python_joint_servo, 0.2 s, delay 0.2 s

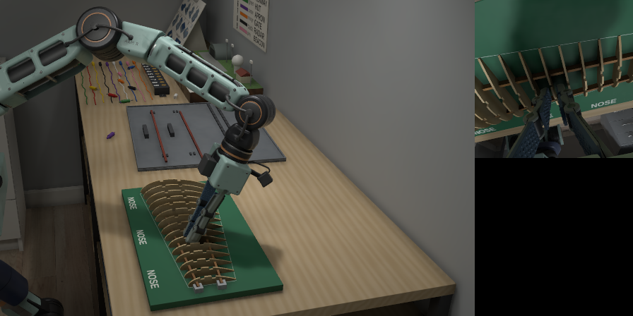R joints 3 56 -40 68 19 87 -39, 481 -245 898, -43 1 -90, -1 -100 -1, 14. Torso joints 305. Base. Camera 253 -1248 1537, 27 87 -42, 96 -29 3
arm.servo_j([0.047, 0.976, -0.693, 1.190, 0.327, 1.522, -0.674])
arm.gripper.move(0.014)
torso.move(0.305)
base.move(0.000, 0.000, 0.000)

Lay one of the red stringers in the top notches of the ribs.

arm.servo_j([0.046, 0.962, -0.696, 1.186, 0.320, 1.538, -0.674])
